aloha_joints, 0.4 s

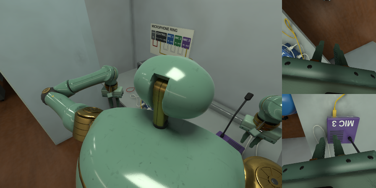R joints 111 82 -92 135 137 -118 114, 348 -337 997, 0 0 -100, 36 93 0, 22. L joints 69 79 -46 135 143 -130 117, 346 334 998, 0 0 -100, -26 97 0, 27. Torso joints 281. Base. Camera -118 -40 1507, 73 32 -60, 38 -92 -2
[1.199, 1.378, -0.798, 2.355, 2.495, -2.274, 2.036, 0.25, 1.941, 1.438, -1.602, 2.351, 2.392, -2.052, 1.982, 0.20, 0.281, 0.000, 0.000, 0.000]

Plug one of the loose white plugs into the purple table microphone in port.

[1.199, 1.378, -0.798, 2.354, 2.495, -2.274, 2.035, 0.25, 1.853, 1.444, -1.633, 2.246, 2.223, -2.048, 1.841, 0.18, 0.281, 0.000, 0.000, 0.000]
